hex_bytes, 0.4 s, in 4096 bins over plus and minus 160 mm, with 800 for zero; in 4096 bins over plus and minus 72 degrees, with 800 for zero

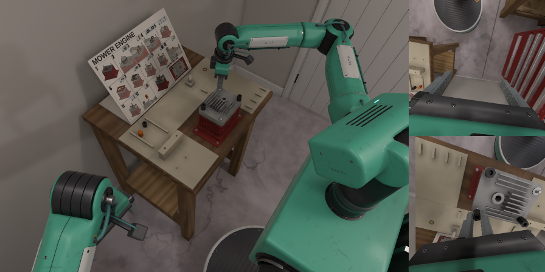R 96 803 785, -1 100 0, -14 0 -99, 16. L -173 642 170, 0 100 0, -58 0 -82, 110. Base. Camera 971, 4 83 55, 100 -4 0

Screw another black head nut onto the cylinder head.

803801862800800800FFC800800800800800800000800800800
